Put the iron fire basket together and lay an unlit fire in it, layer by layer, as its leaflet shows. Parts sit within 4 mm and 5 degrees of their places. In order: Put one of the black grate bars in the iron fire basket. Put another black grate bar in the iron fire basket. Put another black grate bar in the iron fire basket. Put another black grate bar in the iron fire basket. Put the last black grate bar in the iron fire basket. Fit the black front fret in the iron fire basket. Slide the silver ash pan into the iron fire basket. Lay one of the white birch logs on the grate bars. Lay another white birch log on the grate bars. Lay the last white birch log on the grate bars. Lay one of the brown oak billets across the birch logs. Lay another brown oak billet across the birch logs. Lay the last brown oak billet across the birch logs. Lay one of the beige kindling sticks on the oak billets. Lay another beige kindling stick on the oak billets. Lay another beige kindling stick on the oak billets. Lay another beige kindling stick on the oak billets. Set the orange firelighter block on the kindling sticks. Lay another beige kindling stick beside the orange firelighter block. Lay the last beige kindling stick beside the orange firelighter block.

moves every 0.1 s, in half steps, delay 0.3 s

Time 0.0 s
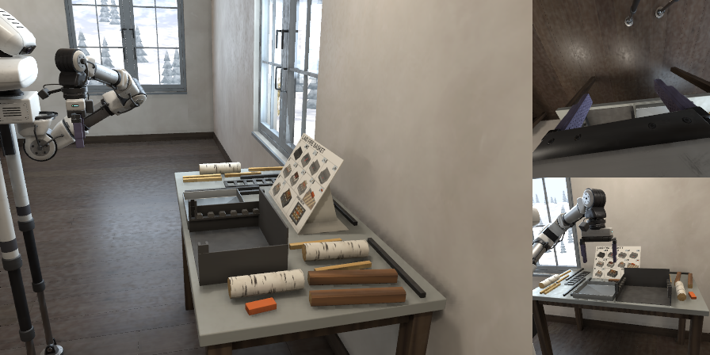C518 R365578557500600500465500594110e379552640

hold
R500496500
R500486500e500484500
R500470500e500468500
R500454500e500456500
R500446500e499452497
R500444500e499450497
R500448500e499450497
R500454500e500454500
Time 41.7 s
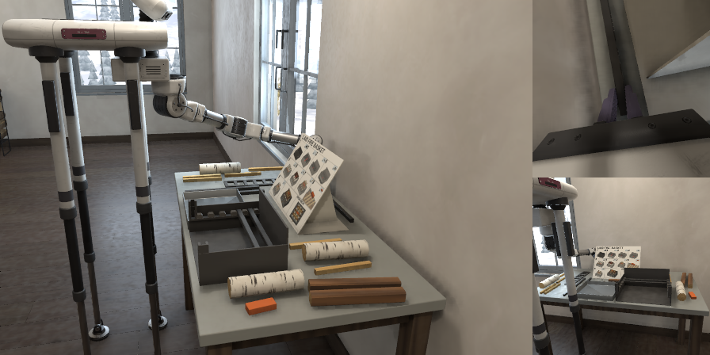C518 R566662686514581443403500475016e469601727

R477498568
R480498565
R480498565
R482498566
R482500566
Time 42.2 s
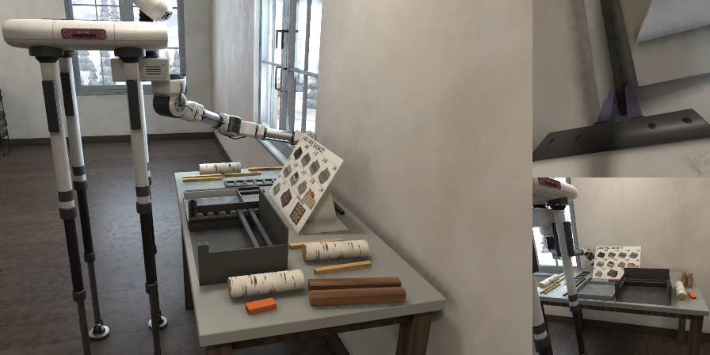C518 R560662703514581443403500475016e463600734

R479500567
R479498569
R479500573
R483500570
R481500569
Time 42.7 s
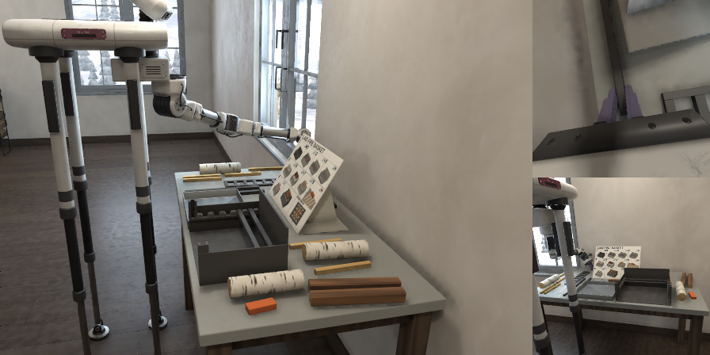C518 R555662719514581443403500476016e459599738

R481502569
R484500560
R486500546502500501514
R492498525503500499512
hold
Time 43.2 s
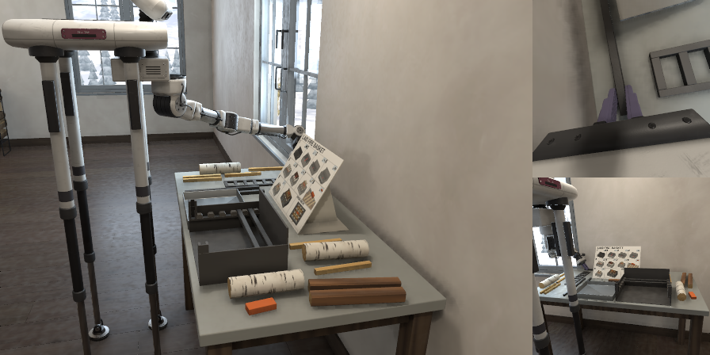C518 R550662737514580442403500476016e458597739

hold
hold
hold
hold
hold
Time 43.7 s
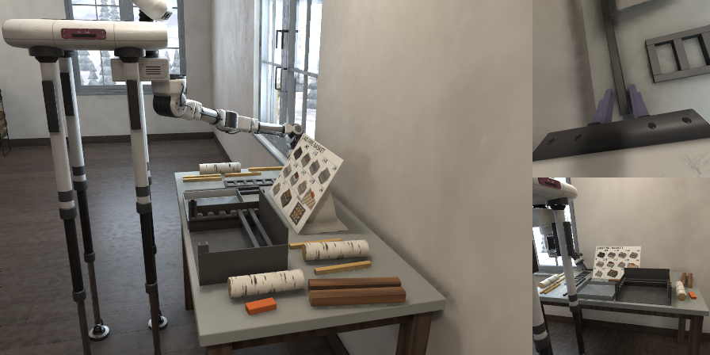C518 R548662741515581443403501475028e458596740

R501474496502500501500
R503446490504500501500
R507422477513500504500
R510416459521500506500
R513412445529500507500
R512416441533500508500
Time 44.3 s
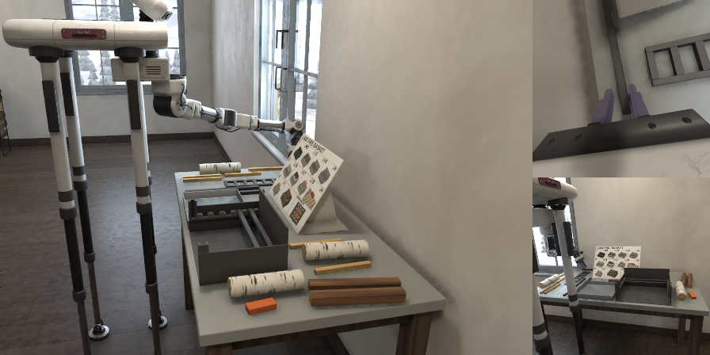C518 R549655740515582445403501475028e456594742

R514416440535500509500
R519418437535500509500
R519416437535500509500
R515422438537500509500e552430468
R512446441535500509500
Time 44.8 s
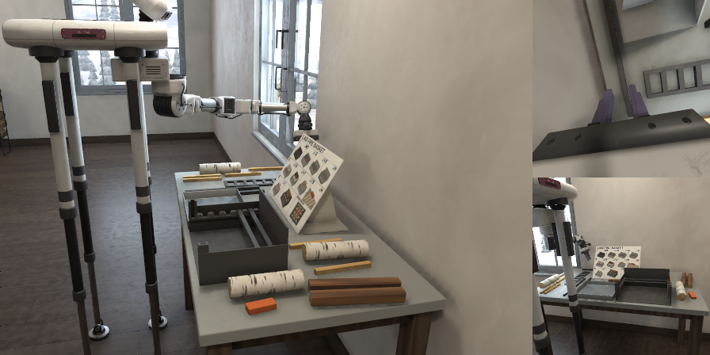C518 R552634726508595469403500475028e456580746

R511482445531500508500
R511538464521500506500
R509586484
R505614497
R499616497
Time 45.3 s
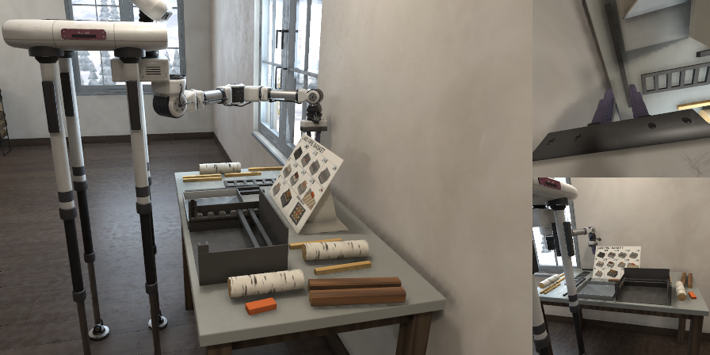C518 R556621712501600498403501475028e467564739

R495608496
R494596498
R497574501
R499550502
R500526500
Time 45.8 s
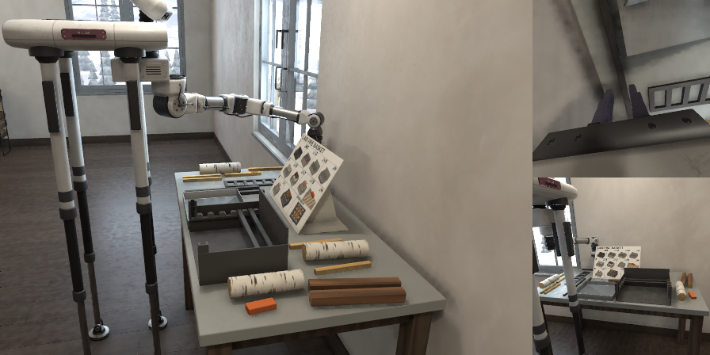C518 R556648710500600500403500475028e470575736

hold
hold
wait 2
R499516502
R499532502
R500536500
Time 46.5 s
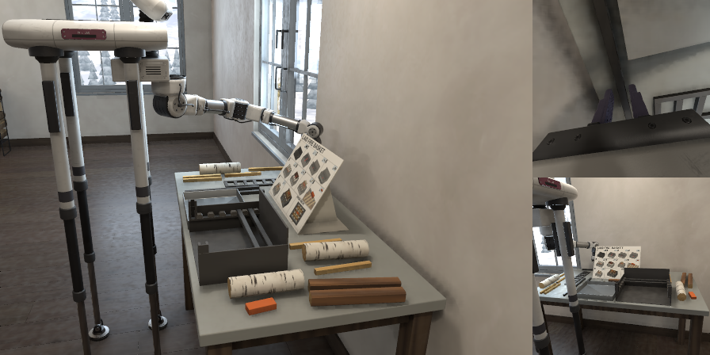C518 R556657710500600500403500475028e470581734

R501526498
R500514500
hold
R500500500
R500500500500500500479
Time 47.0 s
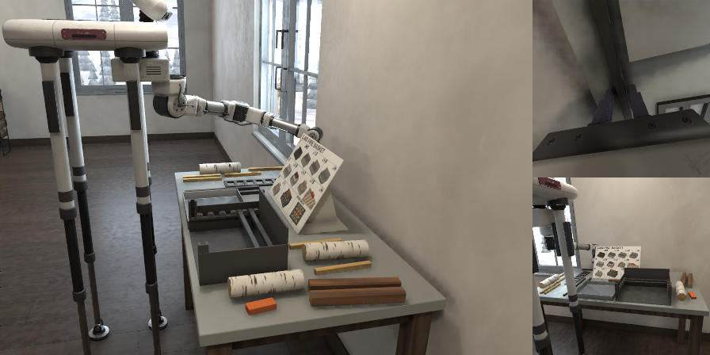C518 R556663711500600500403500475028e471584733

hold
R500500500
hold
hold
hold
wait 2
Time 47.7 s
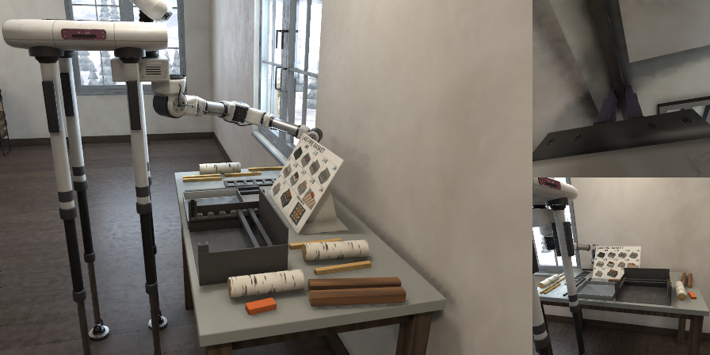C518 R556664711500600500403500475016e471584733

R501472498
R501440498
R503402499
R503380499
R502370501
R502370501e495446509
R502372501e498444506
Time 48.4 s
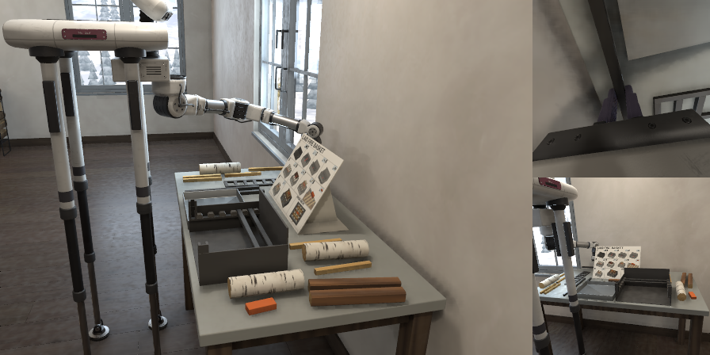C518 R556654710500600500403500475016e470579735

R503374497
R502376488
R499378477
R492384460
R484394443
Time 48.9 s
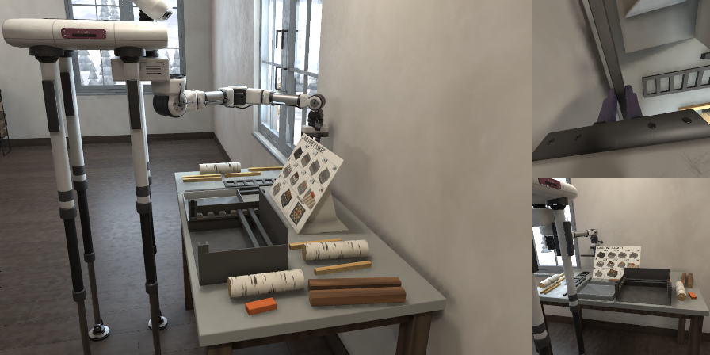C518 R556623710500600500403500475016e470564737

R479410426
R474426415502500501500
R469446403
R464462393
R463480388
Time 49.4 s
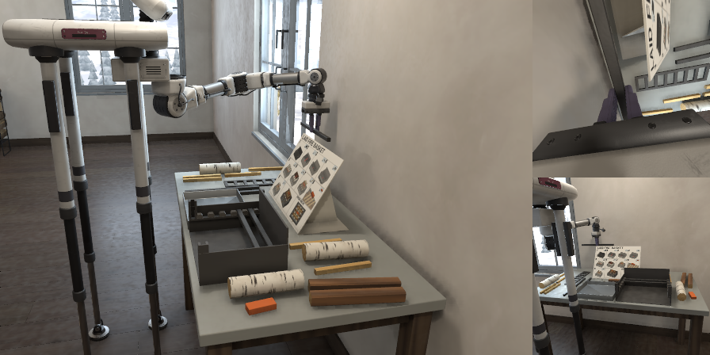C518 R554596699500600500403500475016e471550734

R466490387500502500500
R468510386
R468528387502500501500
R472542395
R476546401
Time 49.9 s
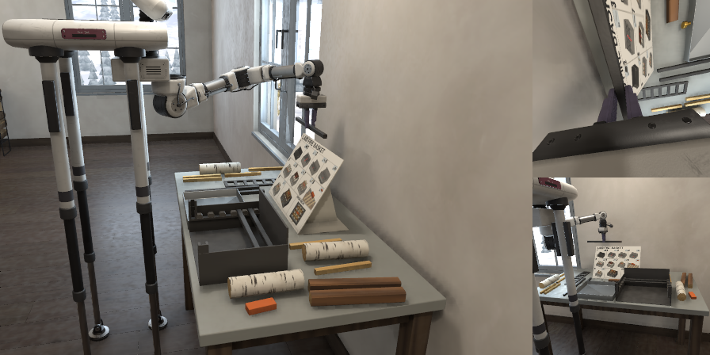C518 R546589672500600501403500475016e476545727

R480548402
R479550399
R474550396502502501500e536528438
R468548394
R469546398
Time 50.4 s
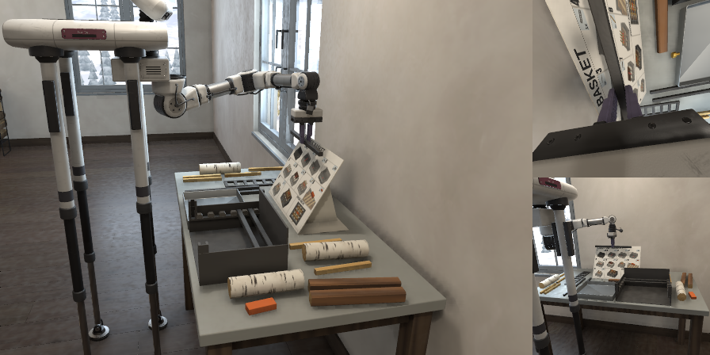C518 R540599646500600502403500475016e484548715

R470544409500500500500
R478536430
R486522452
R495510475
R499500491
